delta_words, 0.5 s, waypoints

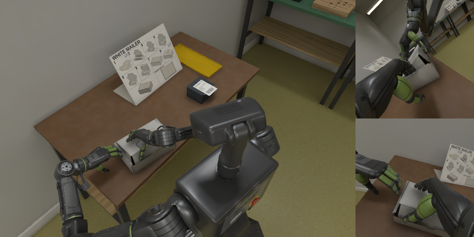R -192 1002 687, -39 91 -11, -55 -14 82, 90, tips 15 -3 125, 21 101 126, 4 103 125, -13 104 121, -28 100 105. L -286 1039 638, 35 88 31, -65 47 -59, 72, tips 15 -3 124, 21 -91 125, 4 -90 125, -12 -91 122, -28 -92 108. Base. Camera 1984, 0 76 65, 100 0 0

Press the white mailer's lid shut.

R right 4 up 43 away 44 tipaway 9 ccw 10 tipright 6 open 6t500491498i500505498m500504500r500503500l500505497 L near 1 tipaway 0 open 1i500500500m500500500r500500500l500500500 B500500500
